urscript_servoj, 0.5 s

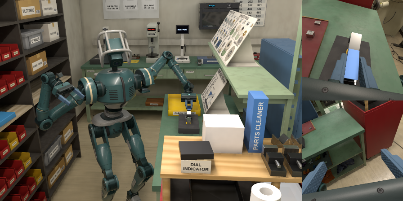R joints 5 61 66 131 -68 103 3, 291 -356 345, 71 48 -52, 57 -82 1, 110. L joints 49 127 -92 119 15 42 -127, 290 436 122, 73 -54 -42, -59 -80 0, 24. Torso joints 345. Base. Camera 1780 -746 887, -81 47 -35, 51 86 -2
servoj([0.0927, 1.0588, 1.1471, 2.2857, -1.1834, 1.7897, 0.0558]) # right
rq_move(0) # right
servoj([0.8615, 2.2120, -1.6108, 2.0854, 0.2628, 0.7256, -2.2133]) # left
rq_move(200) # left
set_torso([0.345])
set_base([0.000, 0.000, 0.0000])

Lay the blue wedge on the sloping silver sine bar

servoj([0.8685, 2.1962, -1.6303, 2.0810, 0.2632, 0.7174, -2.2287]) # left
rq_move(255) # left
set_base([0.000, 0.000, 0.0002])
